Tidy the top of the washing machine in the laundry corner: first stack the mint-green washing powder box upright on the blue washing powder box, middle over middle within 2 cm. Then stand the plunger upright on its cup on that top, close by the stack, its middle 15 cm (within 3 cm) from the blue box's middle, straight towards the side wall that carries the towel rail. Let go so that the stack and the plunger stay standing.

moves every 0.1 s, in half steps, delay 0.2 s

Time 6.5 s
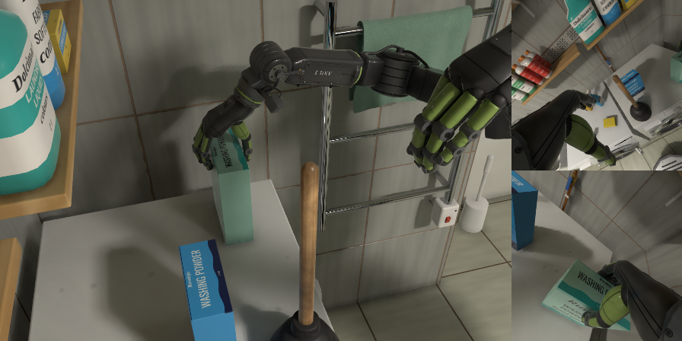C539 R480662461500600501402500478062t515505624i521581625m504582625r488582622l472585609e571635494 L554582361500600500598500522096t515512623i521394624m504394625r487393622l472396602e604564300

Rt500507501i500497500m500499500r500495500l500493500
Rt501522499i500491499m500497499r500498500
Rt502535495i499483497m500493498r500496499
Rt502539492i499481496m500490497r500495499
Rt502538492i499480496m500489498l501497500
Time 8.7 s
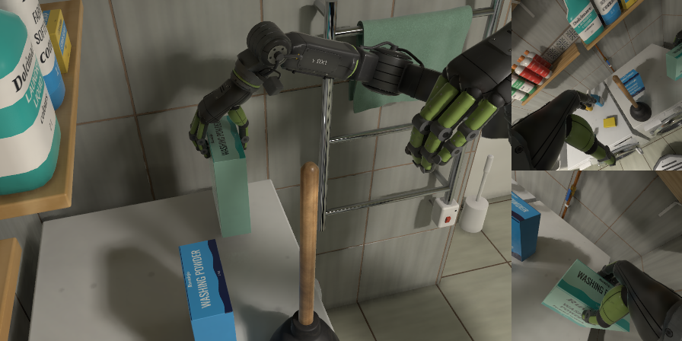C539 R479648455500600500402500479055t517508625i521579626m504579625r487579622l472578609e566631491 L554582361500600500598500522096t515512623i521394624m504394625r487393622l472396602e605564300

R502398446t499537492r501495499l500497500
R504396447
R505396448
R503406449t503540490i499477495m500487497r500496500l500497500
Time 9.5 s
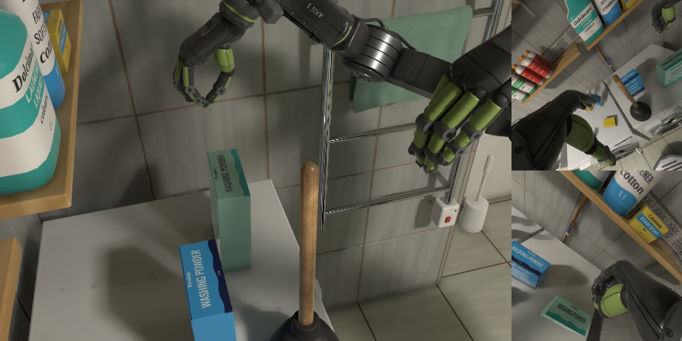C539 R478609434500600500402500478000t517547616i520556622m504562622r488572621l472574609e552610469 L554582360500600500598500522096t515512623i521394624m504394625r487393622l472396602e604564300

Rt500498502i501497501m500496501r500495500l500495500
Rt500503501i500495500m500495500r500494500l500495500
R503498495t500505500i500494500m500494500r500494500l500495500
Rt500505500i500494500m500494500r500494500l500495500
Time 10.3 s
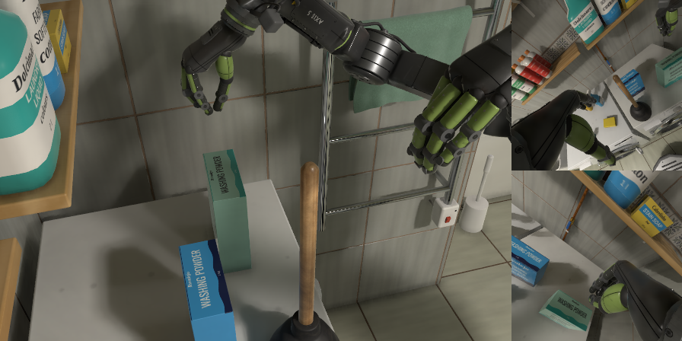C539 R479615437500600500402500479000t515540625i521552626m504554626r487559622l472560609e553613473 L554582361500600500598500522096t515512623i521394624m504394625r487393622l472396602e604564300

R504512500498500499500t500500499i500502500m500506500r499502502l499500501
R504534505496502500500t500474503i501523504m499526504r499520504l496524502
R502562508489502499500t499454501i501545501m500546502r499545501l498539498
R501582510488502498500t501453499i499547498m500545499r500546497l500538494
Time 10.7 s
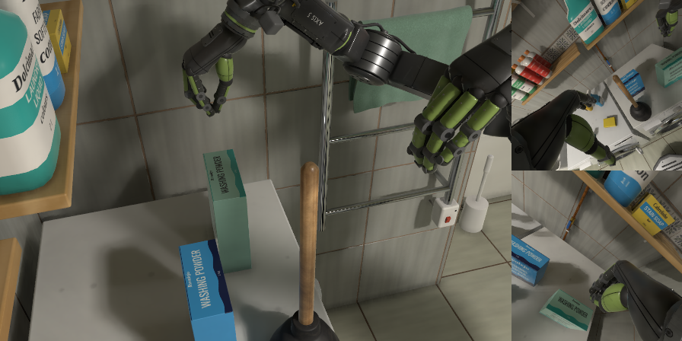C539 R479617438500600499402500479000t515541624i521553626m504555625r487556623l472557610e553614473 L554582360500600500598500522096t515512623i521394624m504394625r487393622l472396602e604564300

R502594513486504497500t501468495i499531495r501532495l503525491
R506596515486504497500i499515496m500514497l503512494
R507590513488502498500r501504499l501506496
R506586510490502497500t500498500
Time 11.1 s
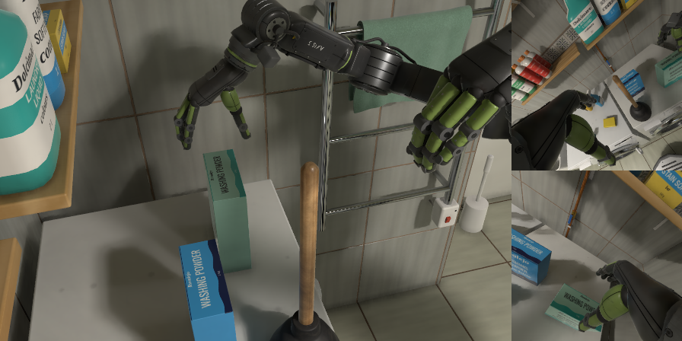C539 R479638441502599488402500482096t516490623i521604625m504604626r487606622l472600605e559628483 L554582361500600500598500522096t515512623i521394624m504394625r487393622l472396602e604564300

R503576504
R501568498 L504498497
R500556496
R501544498
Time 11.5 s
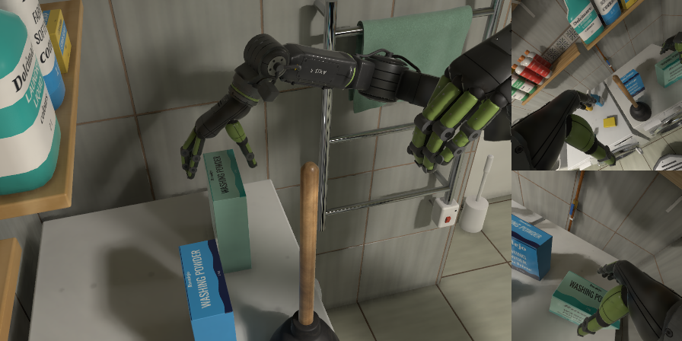C539 R479653442503599484402500482096t516488623i521606624m504607625r487607621l472601604e563634488 L554582361500600500598500522096t515512623i521394624m504394625r487393622l472396602e604564300

R503524499499500502500
hold
R504498497
hold
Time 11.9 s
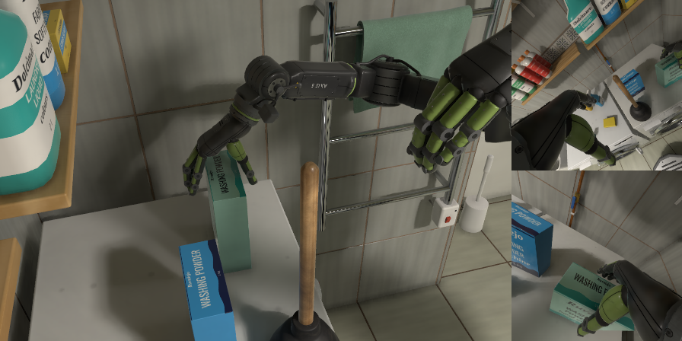C539 R479662442503599483402500482096t516488623i521606624m504607625r487607621l472601604e565637489 L554582361500600500598500522096t515512623i521394624m504394625r487393622l472396602e604564300

Rt499504501i500497501m500497500r500497500l500498501
Rt499510501i500495501m500495500r500495500l500495503
Rm500494500r500495500l500495503
Rt500507500i500493500m500494500r500495500l500495502
Rt500506500i500494500m500494500r500495500
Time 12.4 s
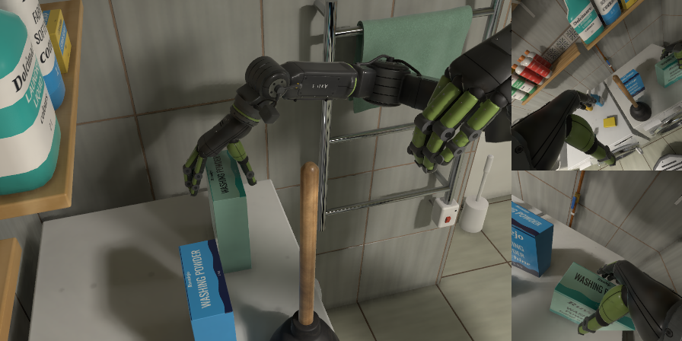C539 R479662442503599483402500482093t515494624i521602625m504603625r488603622l473597606e565637489 L554582361500600500598500522096t515512623i521394624m504394625r487393622l472396602e604564300

Rt500506500i500494500m500494500r500495500l500495502
Rt500507500i500494500m500495500r500495500l499494501
Rt500507500i500494500m500495500r500495500
Rt500506500i500494500m500495500r500495500
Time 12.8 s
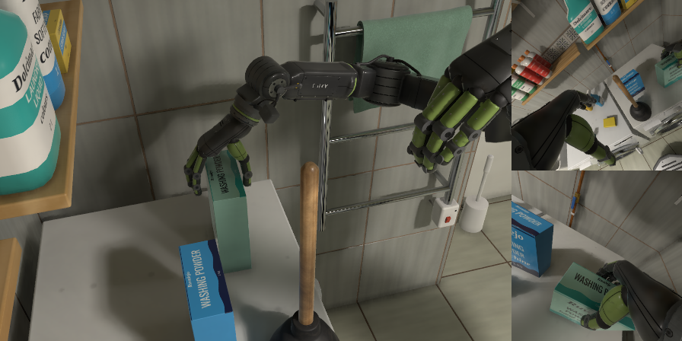C539 R479662442503599483402500482080t515501624i521595625m504596625r488597621l473590609e565637489 L554582361500600500598500522096t515512623i521394624m504394625r487393622l472396602e604564300

Rt500501500i500494500m500495500r500495500l500497500
Ri500494500m500495500r500495500l500496500
Ri500494500m500495500r500495500l500496500
Ri500494500m500495500r500495500l500496500
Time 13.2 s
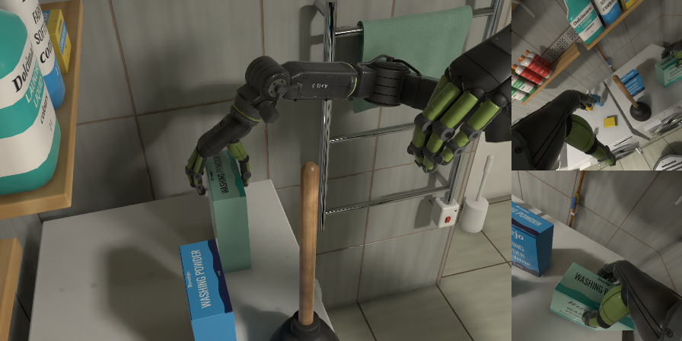C539 R479662442503599483402500482067t515506624i521587625m504589625r488590621l473584609e565637489 L554582361500600500598500522096t515512623i521394624m504394625r487393622l472396602e604564300

Ri500495500m500495500r500495500l500496500
Ri500495500m500495500r500495500l500496500
Ri500495500m500495500r500495500l500501500
Ri500501500m500495500r500495500l500502500
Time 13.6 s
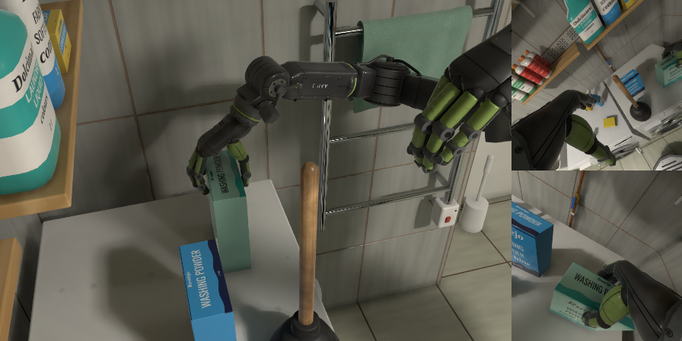C539 R479662442503599483402500482062t515505624i521581625m504584625r488585621l473580609e565637489 L554582361500600500598500522096t515512623i521394624m504394625r487393622l472396602e604564300

Ri500501500m500495500r500495500
Rt500505500i500499500m501500500r500494500
Rt501519499i500491499m500496499r500498500
Rt502532496i500484498m500493498r500497500l500499500
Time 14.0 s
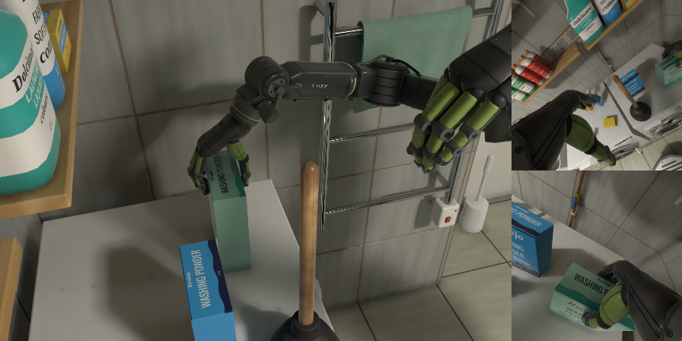C539 R479662442503599483402500482058t515506624i521579625m504580625r488579622l473581609e565637489 L554582361500600500598500522096t515512623i521394624m504394625r487393622l472396602e604564300

Rt503539493i500481497m500490498r500495499
Rm500490498
Rt503538492i499479496m500488497r500494499l500499500
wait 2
R501488498l500499500
R501474498
R502450496
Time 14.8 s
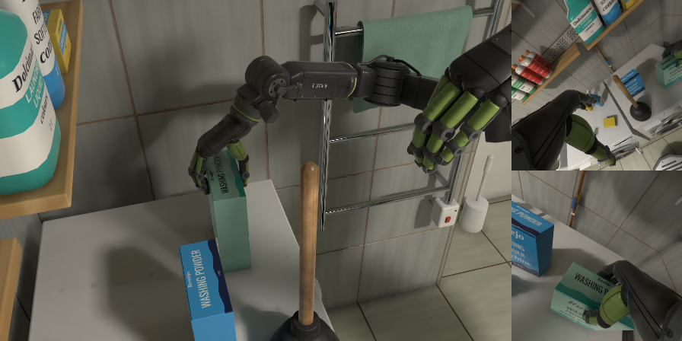C539 R479662442503599483402500482055t515509624i521579625m504579625r487579622l473580609e565637489 L554582361500600500598500522096t515512623i521394624m504394625r487393622l472396602e604564300

R505426491
R508406486
R509402484
R506406481500498500500
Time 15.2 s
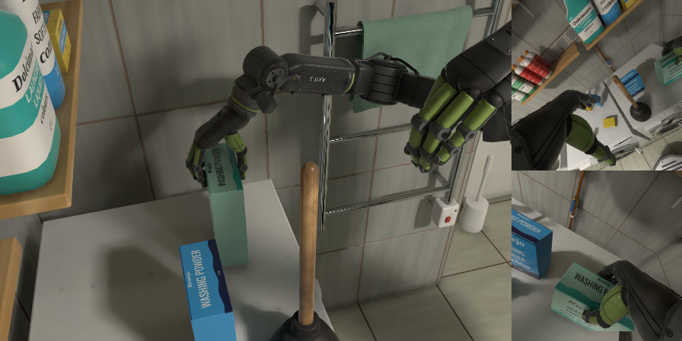C539 R479653441503599483402500482055t516509624i520579625m503579625r487579622l473580609e563633487 L554582361500600500598500522096t515512623i521394624m504394625r487393622l472396602e605564300

R502414479t501538492r501494499l500499500
R501414478
R502414480
R504412480500498500500
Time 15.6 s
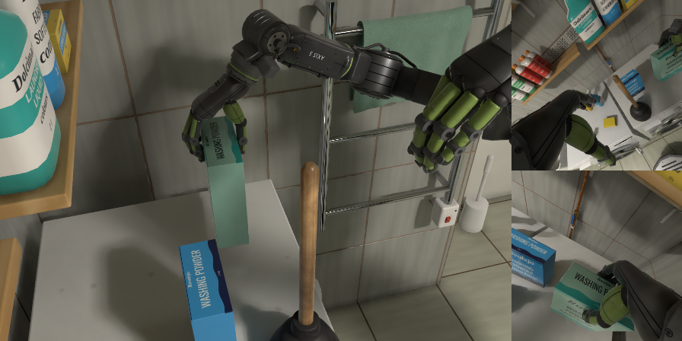C539 R479637437503598483402500482055t516509624i520579625m503579625r487579622l473579609e559628483 L554582361500600500598500522096t515512623i521394624m504394625r487393622l472396602e605564300

R506412481
R505412482
R502412483502498501500
R503424486
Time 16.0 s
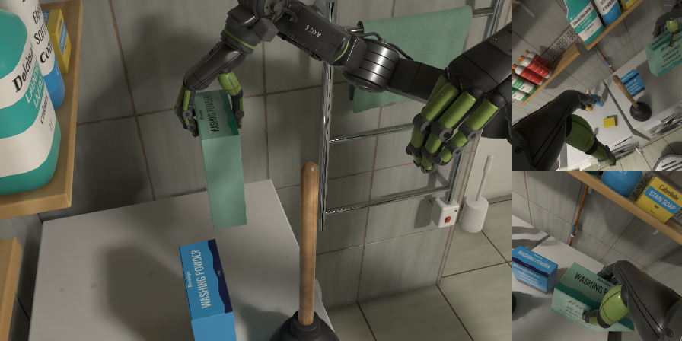C539 R479618433504598483402500481055t516509624i520579625m503579625r488579622l473579609e553616473 L554582361500600500598500522096t515512623i521394624m504394625r487393622l472396602e605564300

R503442490
R503466495t500538492m501488498l500498500
R504480497
hold
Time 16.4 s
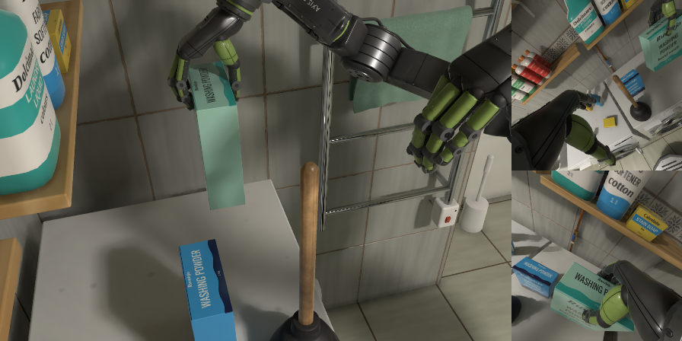C539 R479606431504598483402500480055t516509624i520579625m503579625r488579622l473579609e552609468 L554582361500600500598500522096t515512623i521394624m504394625r487393622l472396602e605564300

hold
hold
hold
hold
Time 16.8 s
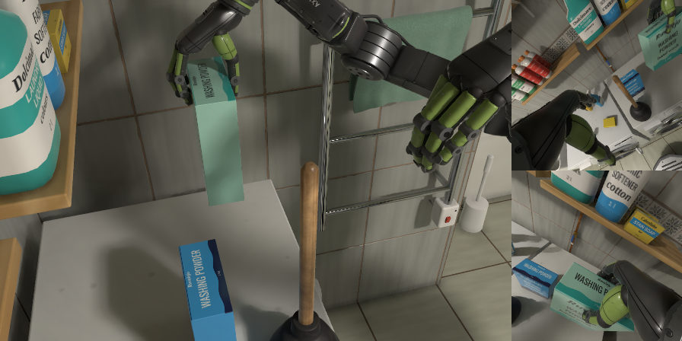C539 R478605431504599483402500480055t515508624i520579625m504579626r488579622l473579609e552608467 L554582361500600500598500522096t515512623i521394624m504394625r487393622l472396602e605564300

R506492497
hold
R505490498
hold
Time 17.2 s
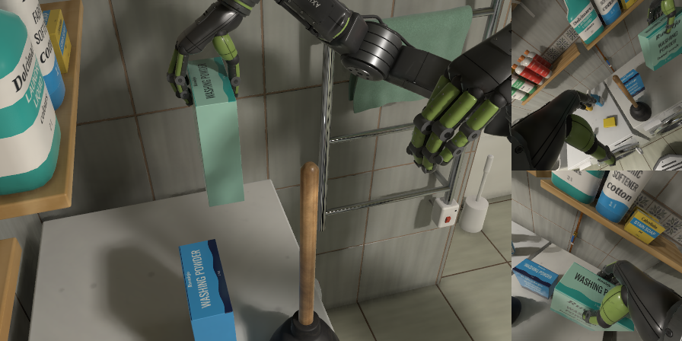C539 R479605430504599483402500480055t515508624i520578625m504579626r488579622l473579609e552608467 L554582361500600500598500522096t515512623i521394624m504394625r487393622l472396602e605564300

hold
R504490472
R501490444500498500500
R498488410
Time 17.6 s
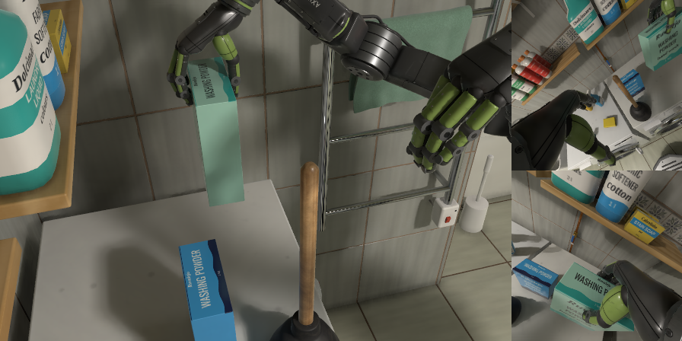C539 R479605429504598483402500480055t515508624i520578625m504579626r488579622l473579609e551608466 L554582361500600500598500522096t515512623i521394624m504394625r487393622l472396602e604564300

R497488392500498500500
R498492385t499538492
R497496392501498503500
R495498395
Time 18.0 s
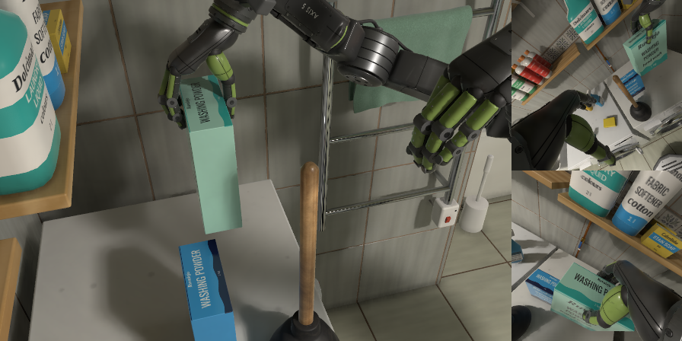C539 R477605411504598483402501478055t515508624i520578625m504579626r488579622l473579609e548606458 L554582360500600500598500522096t515512623i521394624m504394625r487393622l472396602e605564300

R494496397499498502500
R496496402
R498496415
R499508447
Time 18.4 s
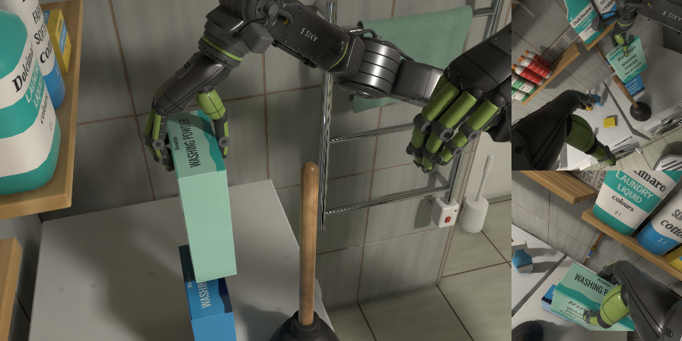C539 R475606386504598483403500477055t514508624i520578625m504579626r488579622l473579609e545603439 L554582361500600500598500522096t515512623i521394624m504394625r487393622l472396602e604564300

R502518480
R502520501
R502512505
R505502503
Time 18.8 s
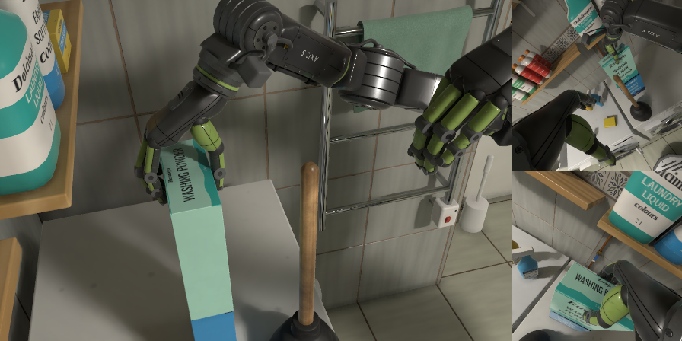C539 R474610378504599483403500477055t514508624i520578625m504579626r488579622l473579609e545603434 L554582360500600500598500522096t515512623i521394624m504394625r487393622l472396602e605564300

hold
hold
hold
R503492499t501538492m501488497l499498500
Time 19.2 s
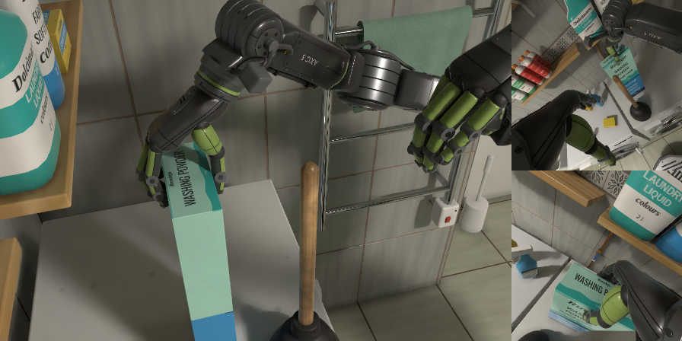C539 R474612379503598483403499477055t514508624i520578625m504579626r488579622l473579609e544605436 L554582361500600500598500522096t515512623i521394624m504394625r487393622l472396602e605564300

hold
hold
hold
hold
Rl500497500
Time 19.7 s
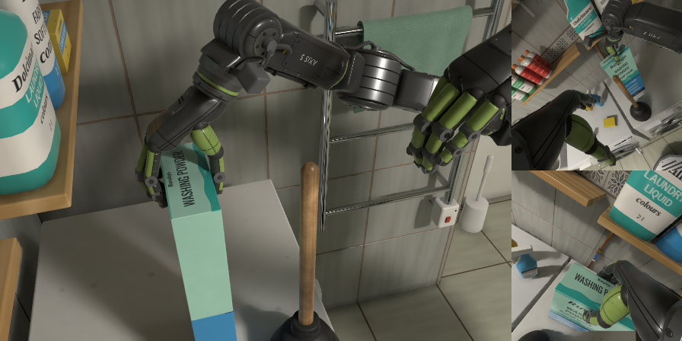C539 R474612378504599483403500477055t514508624i520578625m504579626r488579622l472579609e544605435 L554582361500600500598500522096t515512623i521394624m504394625r487393622l472396602e604564300

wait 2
Rt501537493i500481496m500489497r500495499
R505496498t500518499i500491499m500495499r500497500l500499500
Rt500499500i500501500m500501500r500501500l500501500
Rt500498500i500503500m500503500r500503500l500503500
R503498499t500497500i500504500m500504500r500505500l500503500
R503498499t500492500i500511500m500512500r500510500l499513499
Rt501482498i500522499m500522499r500522500l500517496
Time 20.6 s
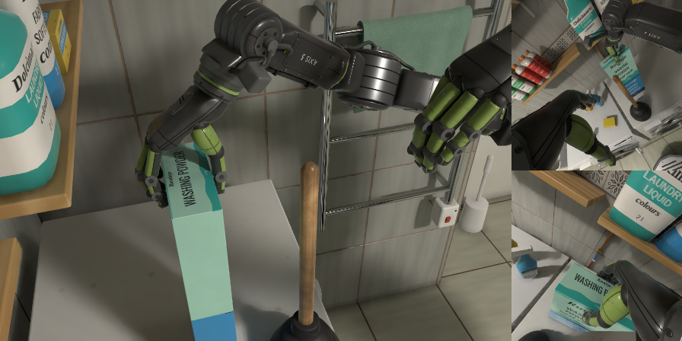C539 R474611378503598483403499477060t514506624i520580625m504581626r487580622l472580609e544605436 L554582361500600500598500522096t515512623i521394624m504394625r487393622l472396602e604564300

Rt501483498i500522498m500522499r500522500l500517494
Rt501489498l500512495
Rt500497500l500506497
hold
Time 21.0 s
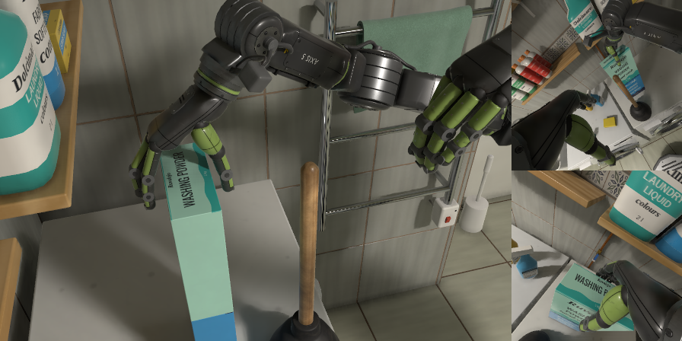C539 R474611378503598483403499477096t515488623i520604624m504604625r487604622l472599605e544605435 L554582360500600500598500522096t515512623i521394624m504394625r487393622l472396602e604564300

Rl500501500
hold
hold
Rl500501500
R503482499
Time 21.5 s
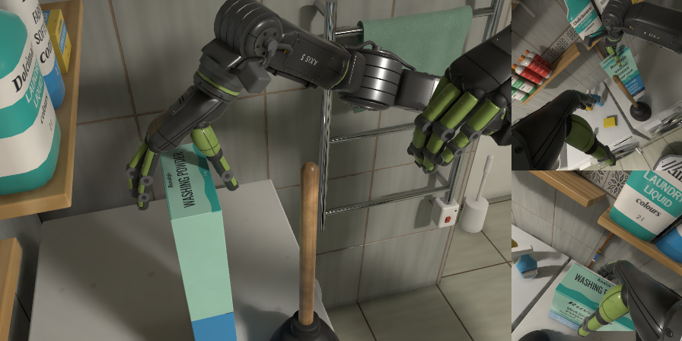C539 R474611378504598483403500477096t515487623i521606624m504606625r487606622l472604602e544605435 L554582360500600500598500522096t515512623i521394624m504394625r487393622l472396602e604564300

R503460499
R509436500498500499500
R516420504494500499500
R531430510483500498500
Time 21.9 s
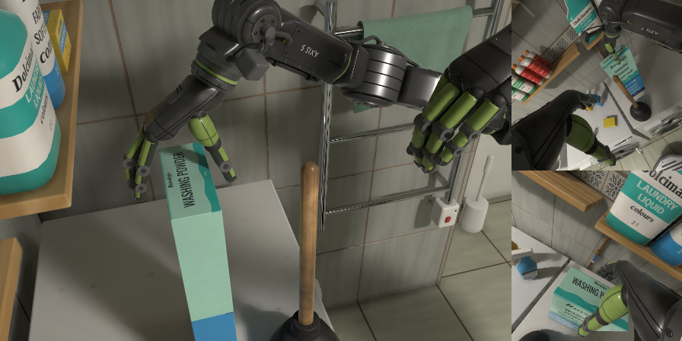C539 R474606379504598483403500477096t515487623i521606624m504606625r487607622l472603603e545602433 L554582361500600500598500522096t515512623i521394624m504394625r487393622l472396602e604564300

R550460520472500494500
R559482530466500491500
R561488535462500491500
R565488531462500491500
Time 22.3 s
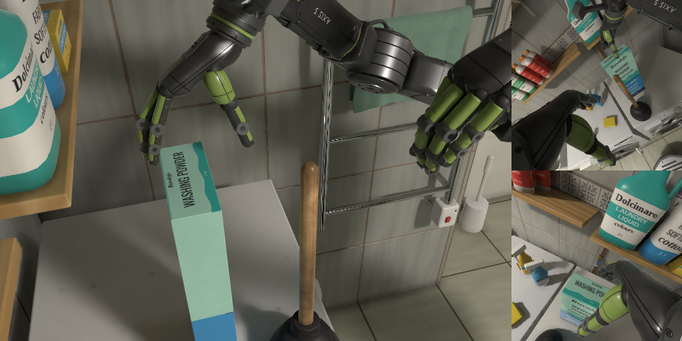C539 R482594380507595468403499477096t515487623i520606624m504606625r487607622l472603603e547597436 L555582360500600500598500522096t515512623i521394624m504394625r487393622l472396602e604564300

R567486527463500489500
R566486520463500489500
R561492517463500489500
R553504511463500489500e510566553
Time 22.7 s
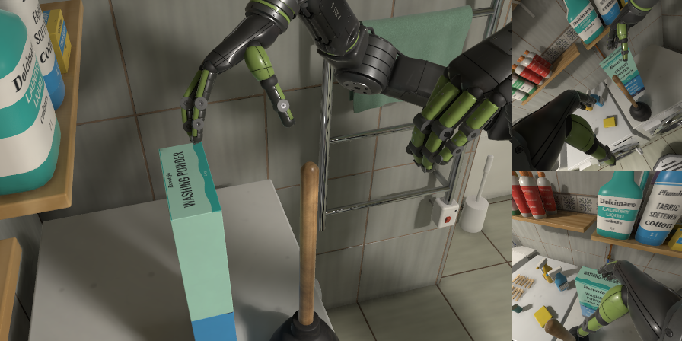C539 R495591386512582444403499478096t515487623i520606624m504606625r487607622l472603603e547608455 L554582361500600500598500522096t515512623i521394624m504394625r487393622l472396602e604564300

R547520505462500491500e512576550
R536538497462498491500e514584546
R528552490463498489500
R524558486463498489500
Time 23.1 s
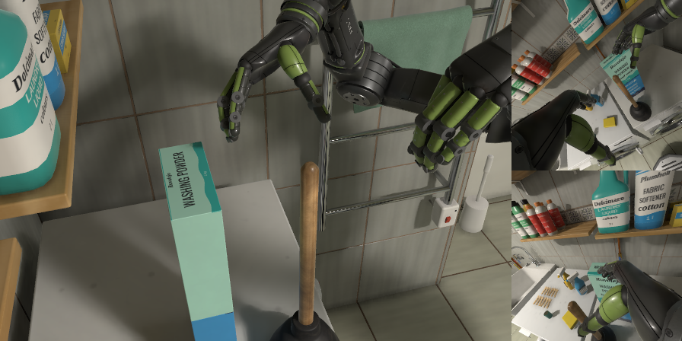C539 R506593388516562423402499478096t515487623i520606624m504606625r487607622l472603603e549622467 L554582361500600500598500522096t515512623i521394624m504394625r487393622l472396602e604564300

R523556483465500490500
R521546486472500494500
R516532491480500496500
R510518494488500498500
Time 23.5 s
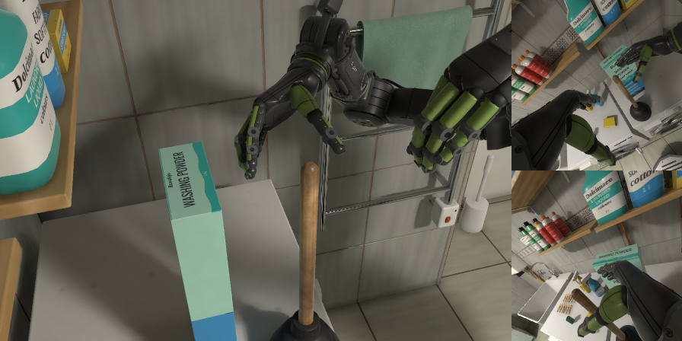C539 R510604384520538410402500478096t515487623i520606624m504606625r487607622l472603603e555640476 L554582361500600500598500522096t515512623i521394624m504394625r487393622l472396602e604564300

hold
hold
hold
hold
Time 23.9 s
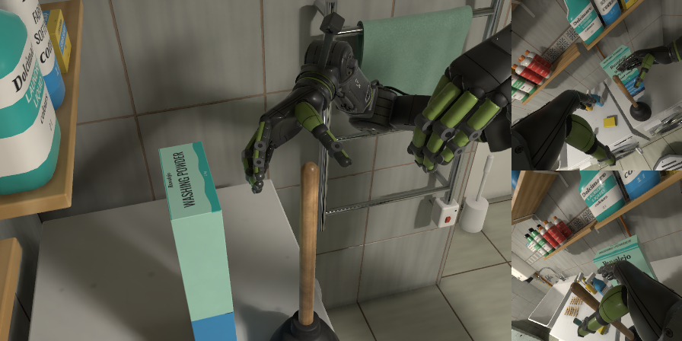C539 R512608384521531407402500478096t515487623i520606624m504606625r487607622l472603603e558647478 L554582361500600500598500522096t515512623i521394624m504394625r487393622l472396602e604564300

hold
R501498498
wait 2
R505500496t500501500i501498501m500498500r500499500l500499501
R510502482t500512502i501490502m500487501r500488500l500491505
R515504465t500509501
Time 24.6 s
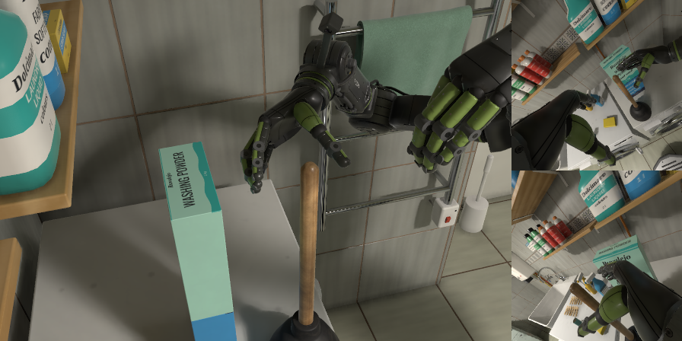C539 R511608384521531407402500478096t515487623i520606624m504606625r487607622l472603603e558647478 L554582361500600500598500522096t515512623i521394624m504394625r487393622l472396602e604564300

R517508452t500508501m500489500r500489500
R514510449t500505500i500496500r500496500l500499501
R511512454498500499500t500505500i500496500r500498500l500499500
R511510463t500501500i500501500
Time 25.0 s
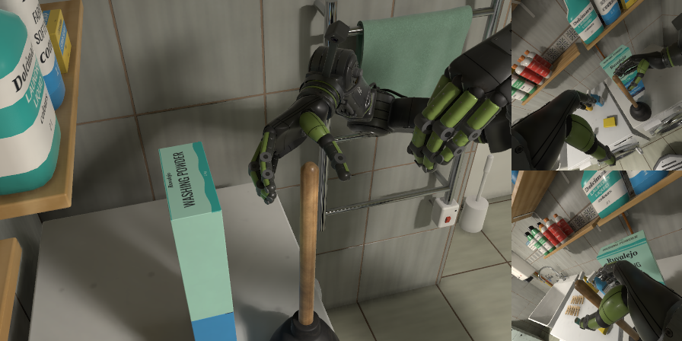C539 R513609378521531407402500478083t515497624i521596626m504594626r487595622l472594607e556647475 L554582361500600500598500522096t515512623i521394624m504394625r487393622l472396602e604564300

R509506480t500507501i500497500m500498500
R504500493t500501500i500498500m501500500
Rt500506500m500499500
Rt500498499m500501500
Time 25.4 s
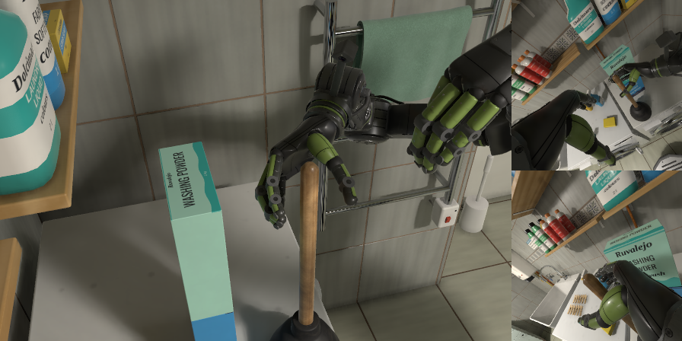C539 R515612370521530407402500478077t515501625i521595626m504592625r487593622l473590609e554649472 L554582361500600500598500522096t515512623i521394624m504394625r487393622l472396602e604564300

Rt500503500i500496500m500495500r500496500l499496500
Rt500504500l499496500
Ri500496500m500495500r500496500l499497500
Rt500504500i500496500m500495500r500495500l499501499
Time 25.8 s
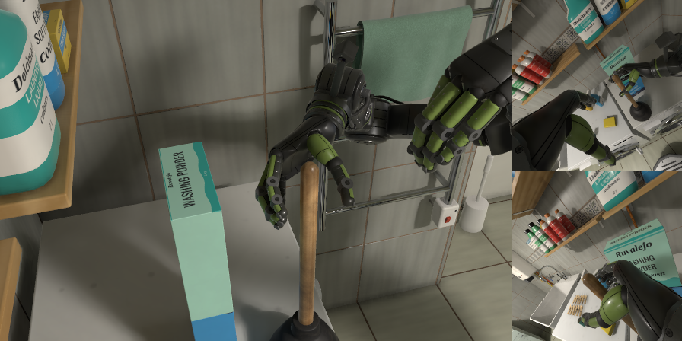C539 R515612370521530407402500478070t515505624i521590626m504589625r488591622l473586610e554649471 L554582361500600500598500522096t515512623i521394624m504394625r487393622l472396602e604564300

Rt500504500i500496500m500495500l499503498
Rt500504500i500496500m500495500r500495500l499504498
Rt500504500i500496500m500495500r500495500l499508498
Rt500504500i500496500m500495500r500495500
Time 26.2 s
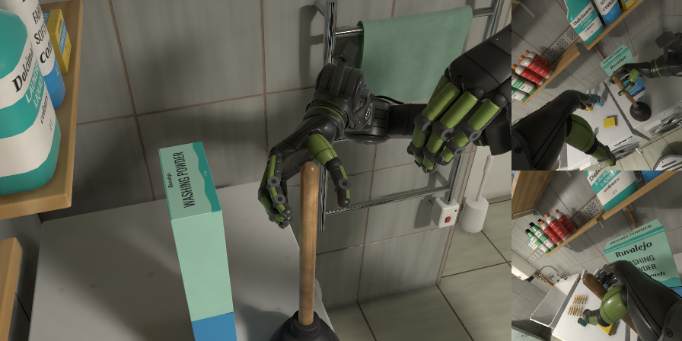C539 R515612370521530407402500478058t515511625i521585626m504583625r488585622l473582611e554649471 L554582361500600500598500522096t515512623i521394624m504394625r487393622l472396602e604564300

Rt500504500i500495500m500495500r500495500
Rt500504500i500495500m500495500r500495500
Rt500504500i500495500m500495500r500495500
Rt500504500i500495500m500495500r500495500
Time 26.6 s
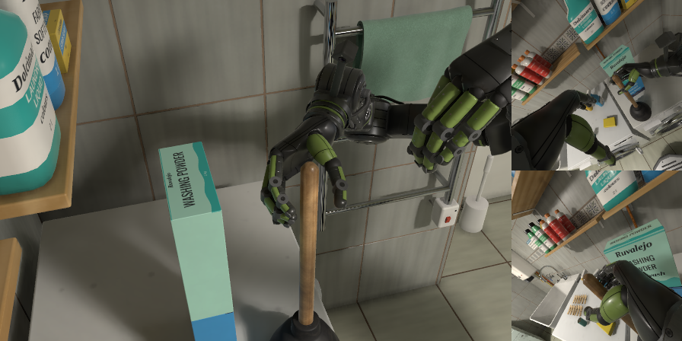C539 R515612370521530407402500478047t515516625i521579626m504576625r488578622l472590609e554649471 L554582361500600500598500522096t515512623i521394624m504394625r487393622l472396602e604564300

Rt500504500i500494500m500495500r500495500
Rt500504500i500494500m500495500r500495500
Rt500504500i500494500m500495500r500495500
Rt500504500i500494500m500495500r500494500
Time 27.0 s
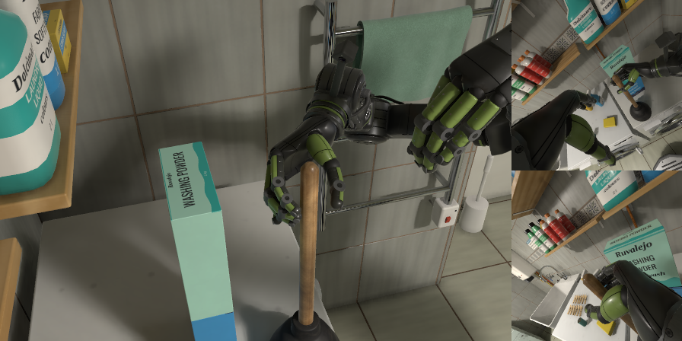C539 R515612370521530407402500478037t515520625i521573626m504570625r488573622l472590609e554649471 L554582361500600500598500522096t515512623i521394624m504394625r487393622l472396602e604564300

Rt500504500i500494500m500495500r500494500
Rt500504500i500494500m500495500r500494500
Rt500505500i500494500m500495500r500494500
Rt500505500i500494500m500495500r500494500
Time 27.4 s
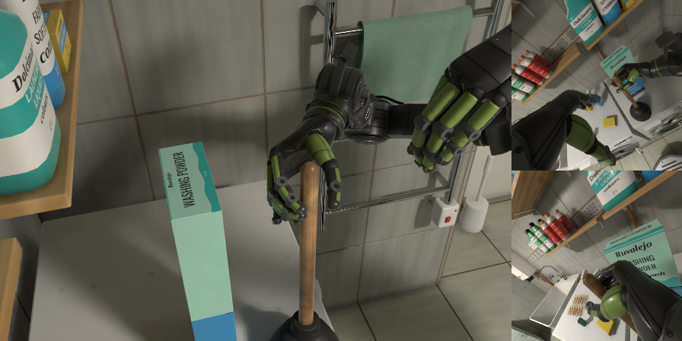C539 R515612370521530407402500478024t515525625i521565626m504563625r488565622l472590609e554649471 L554582361500600500598500522096t515512623i521394624m504394625r487393622l472396602e604564300

Rt500505500i500494500m500495500r500494500
Rt499505500i500494500m500495500r500500499
Rt499504500i500493500m500495500
Rt500505500i500493500m500495500
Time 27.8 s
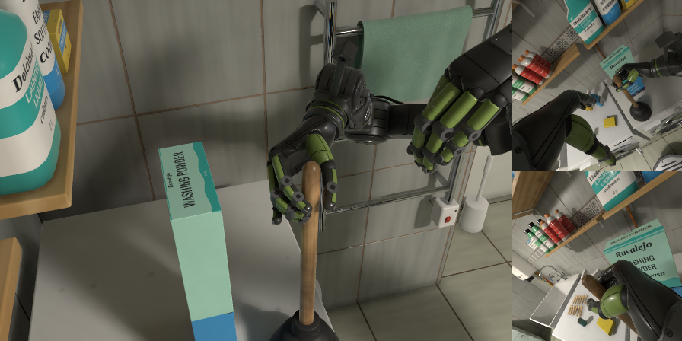C539 R515612370521530407402500478012t515531625i521557626m504557625r488560622l472590609e554649471 L554582361500600500598500522096t515512623i521394624m504394625r487393622l472396602e604564300

Rt500505500m500495500
Rt500505500i500499499
Rt501512495i499490496m500498498
Rt503525490i498483493m500496497r500498500l500499500
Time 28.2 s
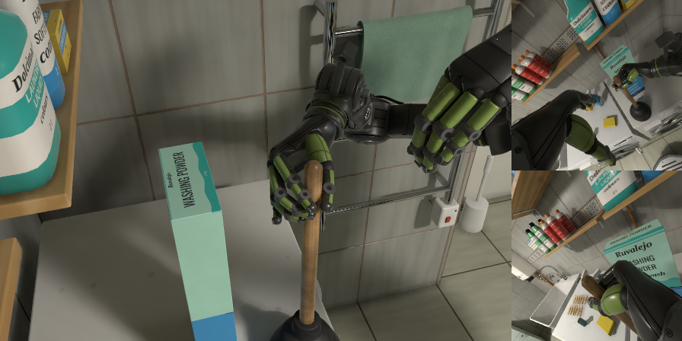C539 R515612370521530407402500478004t515534625i522554627m504552626r488562621l472590609e554649471 L554582361500600500598500522096t515512623i521394624m504394625r487393622l472396602e604564300

Rt504532483i498478490m500493495r500497499
Rt504527486r500497499l500499500
Rt504526487r500497499l500498501
Rt504524488i499478489
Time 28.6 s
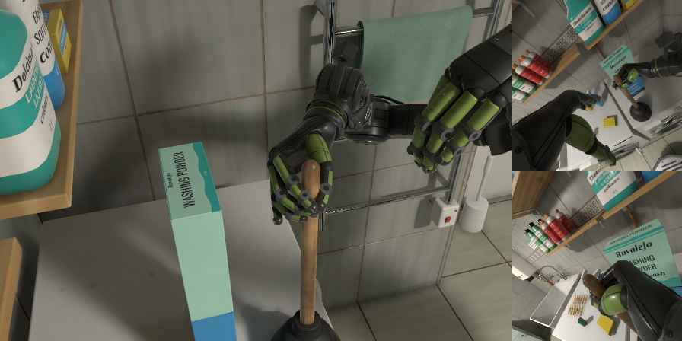C539 R515612370521530407402501478000t515542622i520552626m504548622r488560621l472589609e554649471 L554582361500600500598500522096t515512623i521394624m504394625r487393622l472396602e604564300

Rm501497498
Rl501501500
hold
Ri499480490
hold
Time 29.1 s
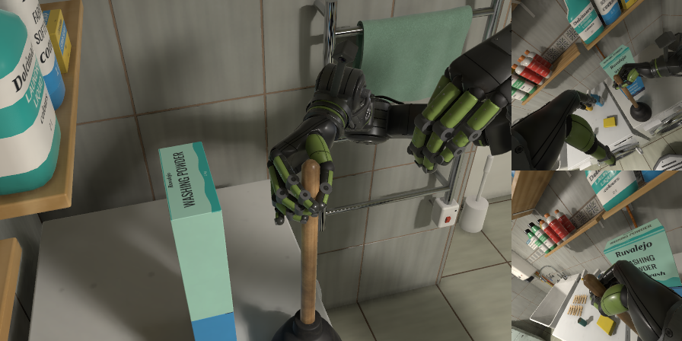C539 R515612370521530407402501478000t515541622i520550625m505548622r488559620l473587610e554649471 L554582361500600500598500522096t515512623i521394624m504394625r487393622l472396602e604564300

R504494500
R508478507502500501500
R509462516502502501500
R501464548501508503500
R491478579501514503500t504524489r500497499
R487488600502516501500
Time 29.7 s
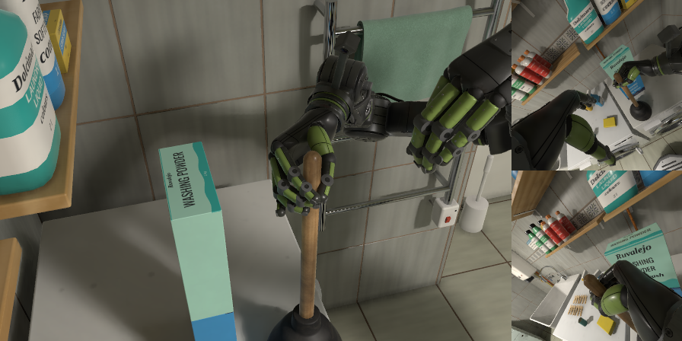C539 R515607373520531407402501479000t514541622i520550625m505548622r488559621l473587610e555646474 L554582361500600500598500522096t515512623i521394624m504394625r487393622l472396602e604564300

R486494606502518501500
R487498609500518500500
R487500609500518500500
R487502604502518501500
